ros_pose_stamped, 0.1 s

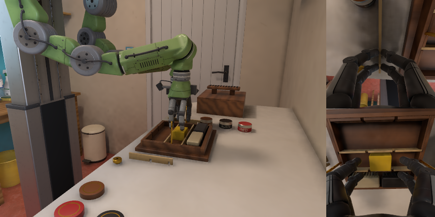R 535 1 76, 0 0 -100, -6 100 0, 77, tips 19 -47 146, 18 47 147, -18 47 147, -18 -47 146. L 465 177 31, 0 0 -100, 6 -100 0, 0, tips 18 6 146, 18 -10 146, -18 -10 146, -18 7 146. Base. Camera 763 -740 333, -36 90 -26, 93 37 0
right_pose: {position: {x: 0.5348, y: 0.0011, z: 0.0757}, orientation: {x: 0.030, y: -1.000, z: -0.001, w: 0.001}}
right_gripper: {position: 0.0775}
right_thumb: {thumb_x: 0.0188, thumb_y: -0.0467, thumb_z: 0.1465}
right_index: {index_x: 0.0184, index_y: 0.0468, index_z: 0.1468}
right_middle: {middle_x: -0.0184, middle_y: 0.0468, middle_z: 0.1468}
right_ring: {ring_x: -0.0184, ring_y: -0.0469, ring_z: 0.1463}
left_pose: {position: {x: 0.4646, y: 0.1770, z: 0.0309}, orientation: {x: 1.000, y: 0.029, z: 0.000, w: 0.000}}
left_gripper: {position: 0.0001}
left_thumb: {thumb_x: 0.0181, thumb_y: 0.0061, thumb_z: 0.1463}
left_index: {index_x: 0.0184, index_y: -0.0100, index_z: 0.1459}
left_middle: {middle_x: -0.0184, middle_y: -0.0095, middle_z: 0.1461}
left_ring: {ring_x: -0.0184, ring_y: 0.0066, ring_z: 0.1463}
base: {forward: 0.0000, left: 0.0000, turn_left: 0.000}

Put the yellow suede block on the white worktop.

right_pose: {position: {x: 0.5348, y: 0.0012, z: 0.0757}, orientation: {x: 0.030, y: -1.000, z: -0.001, w: 0.001}}
right_gripper: {position: 0.0774}
right_thumb: {thumb_x: 0.0188, thumb_y: -0.0468, thumb_z: 0.1464}
right_index: {index_x: 0.0184, index_y: 0.0466, index_z: 0.1468}
right_middle: {middle_x: -0.0184, middle_y: 0.0472, middle_z: 0.1468}
right_ring: {ring_x: -0.0184, ring_y: -0.0471, ring_z: 0.1471}
left_pose: {position: {x: 0.4653, y: 0.1778, z: 0.0293}, orientation: {x: 1.000, y: 0.029, z: 0.000, w: 0.000}}
left_gripper: {position: 0.0000}
left_thumb: {thumb_x: 0.0181, thumb_y: -0.0019, thumb_z: 0.1423}
left_index: {index_x: 0.0184, index_y: 0.0030, index_z: 0.1399}
left_middle: {middle_x: -0.0184, middle_y: 0.0034, middle_z: 0.1401}
left_ring: {ring_x: -0.0184, ring_y: -0.0054, ring_z: 0.1413}
base: {forward: -0.0001, left: 0.0000, turn_left: 0.000}
